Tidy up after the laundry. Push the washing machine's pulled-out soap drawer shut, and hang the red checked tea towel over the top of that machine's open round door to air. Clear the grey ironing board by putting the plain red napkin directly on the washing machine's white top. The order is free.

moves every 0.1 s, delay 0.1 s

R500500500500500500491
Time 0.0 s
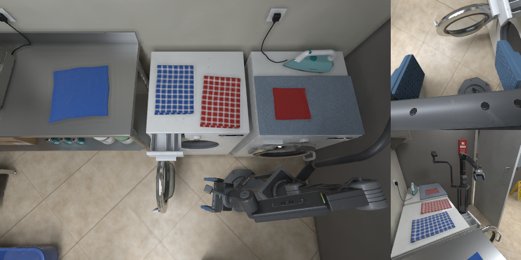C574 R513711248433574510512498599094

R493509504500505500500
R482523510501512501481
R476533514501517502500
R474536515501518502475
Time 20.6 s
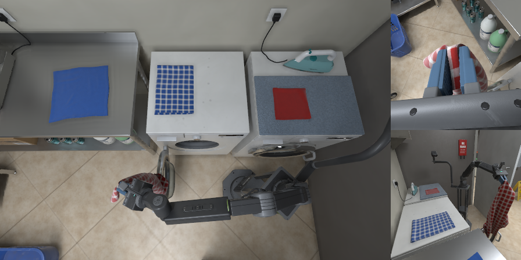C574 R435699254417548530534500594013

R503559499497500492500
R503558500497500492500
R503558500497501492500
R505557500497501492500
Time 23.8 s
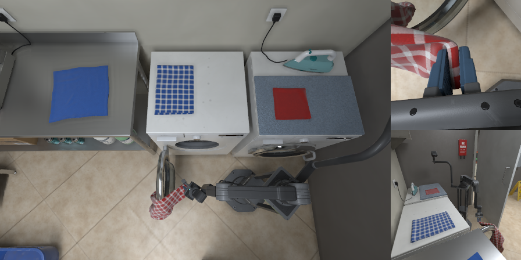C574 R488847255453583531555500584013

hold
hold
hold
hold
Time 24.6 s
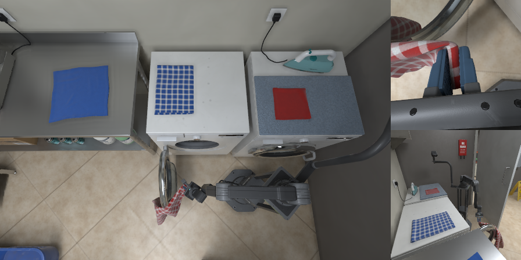C574 R488847255453583530555500584013

hold
hold
hold
hold
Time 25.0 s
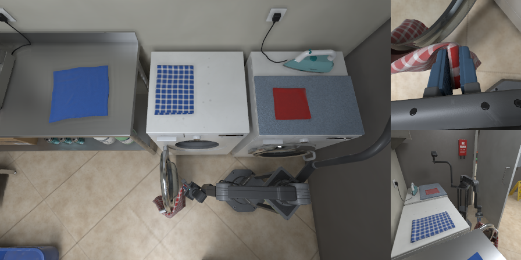C574 R488847255453583530555500584013

hold
hold
hold
hold
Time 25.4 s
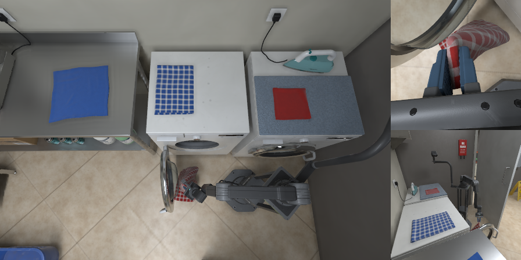C574 R488847255453583530555500584013

hold
hold
hold
hold
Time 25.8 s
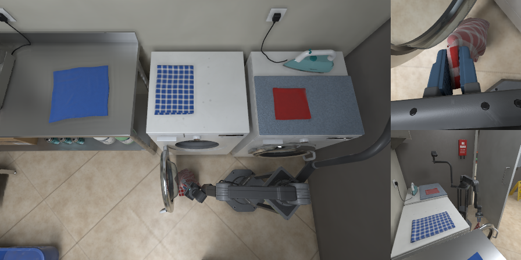C574 R488847255453583530555500584013

hold
hold
hold
hold
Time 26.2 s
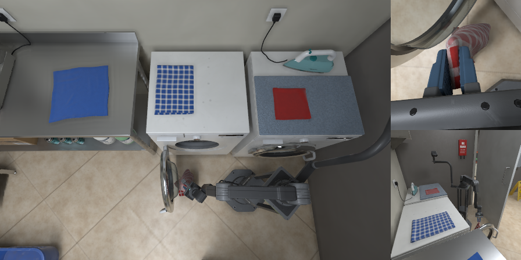C574 R488847255453583530555500584013

hold
hold
hold
hold
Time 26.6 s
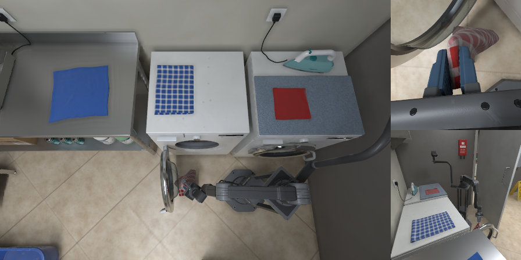C574 R488847255453583530555500584013

hold
hold
hold
hold
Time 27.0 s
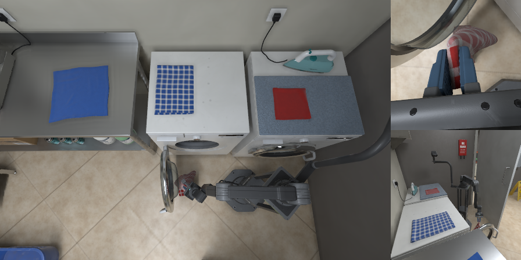C574 R488847255453583530555500584013

hold
hold
hold
hold
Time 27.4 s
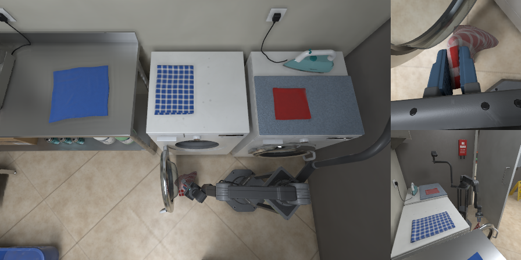C574 R488847255453583530555500584013

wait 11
R500478506501499501500
R501456512502498503500
R501446515502498503500
R501446515502498503500
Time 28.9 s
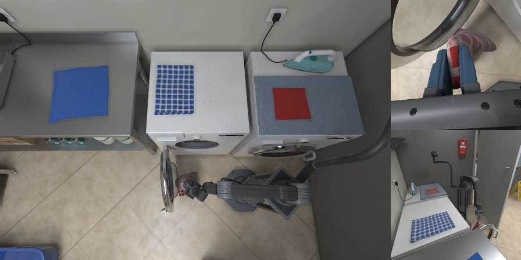C574 R488835258450581531553500585013

R500446515502498503500
R501446515502498503500
R501446513502498503500
R500446512503498503500
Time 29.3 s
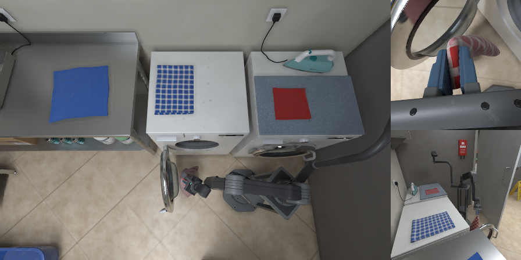C574 R489812265446578531550500586013

R499446510503498503500
R498446509502498504500
R498445507502498505500
R497445506503499505500
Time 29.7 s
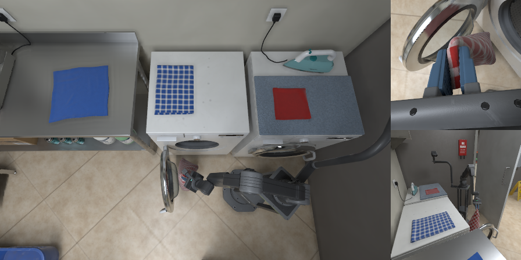C574 R488788269441574532548500588013

R496445505503499505500
R496445503503499505500
R495444502503499505500
R495444500503499506500
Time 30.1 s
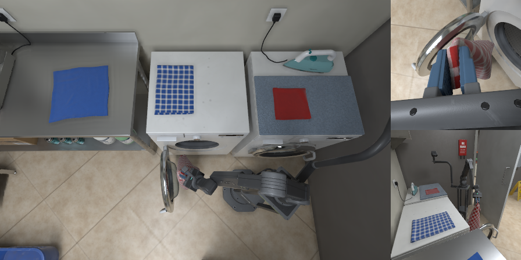C574 R487762270434567534546500589013

R495445500502499506500
R495445500502499505500
R494444499503499505500
R494444499503499506500
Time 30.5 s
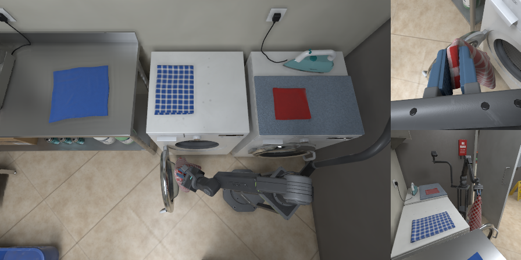C574 R485741270429562535544501590013

R494444500503499506500
R495444500503499505500
R495444499503499505500
R495444499503499506500
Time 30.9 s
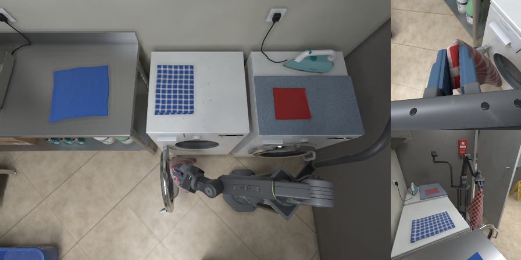C574 R482714270423553536543501590013

R495444500503499506500
R495444500503499505500
R495444499503499505500
R495444499503499505500
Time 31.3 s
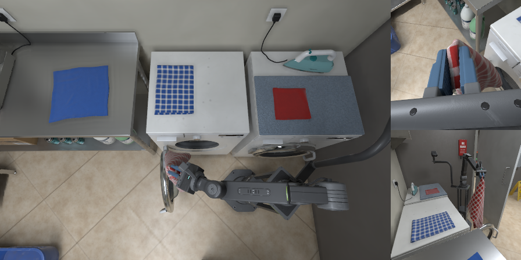C574 R480690270419546536541501591013

R495445500503499505500
R494444500503499506500
R491445499503499506500
R486447498503498506500
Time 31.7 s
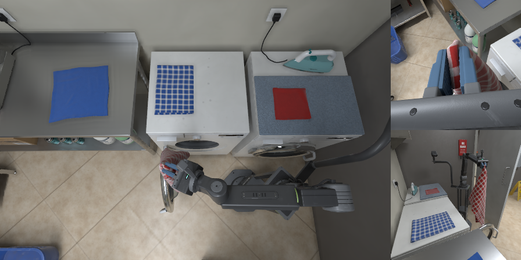C574 R477666269415537536539500592013

R477457497503498506500
R469467496503498506500
R464481496503499505500
R463492496502499505500
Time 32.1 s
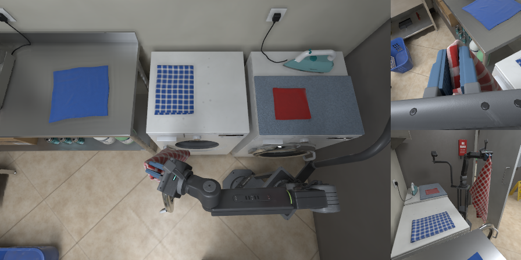C574 R467653268411530535537500593013

R462502495501498504500
R463506495501498503500
R463508495501498503500
R463508496501499503500
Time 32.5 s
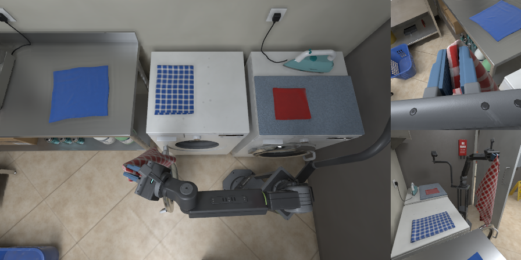C574 R451654266409525534535500594013

R463508496501499503500
R466507496502499503500
R479505497501499502500
hold
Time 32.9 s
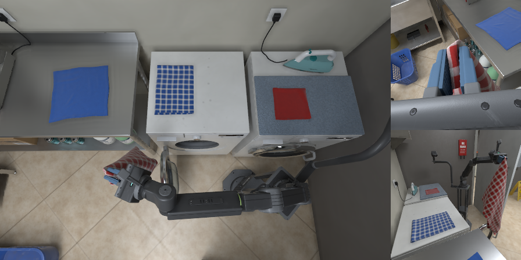C574 R436657264408521533534500594013

R499499500
hold
hold
hold
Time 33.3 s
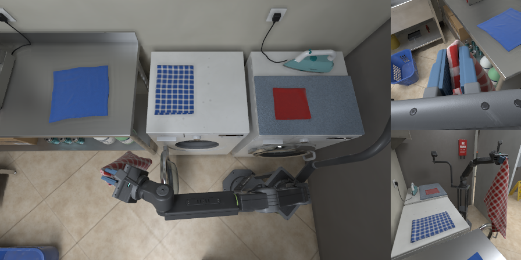C574 R436657264408521533533500594013

hold
hold
hold
hold
